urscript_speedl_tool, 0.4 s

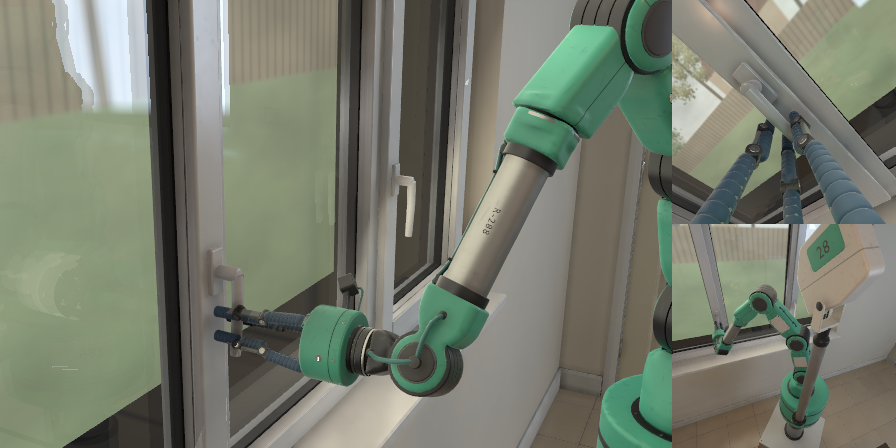R -146 454 1068, -91 0 43, 42 3 90, 26. Camera 1752, 0 28 96, 100 -2 0

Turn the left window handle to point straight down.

speedl(in_tool([0.002, 0.000, 0.000, 0.00, 0.00, 0.00]), a=5)
rq_move(123)
